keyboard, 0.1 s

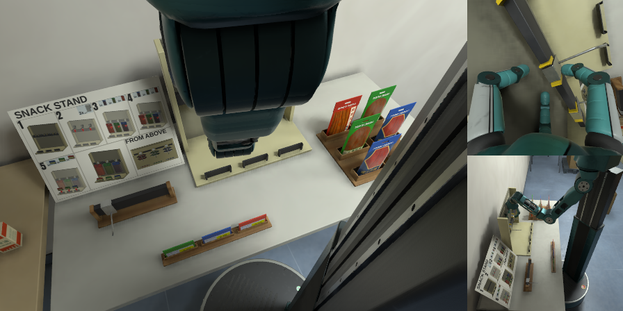R -12 502 709, -3 98 21, -64 14 -75, 61, tips 0 -39 152, 34 20 152, -33 19 152. Base. Camera 765, -3 79 62, 100 3 0

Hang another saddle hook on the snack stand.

> a7 r5 s8 z3
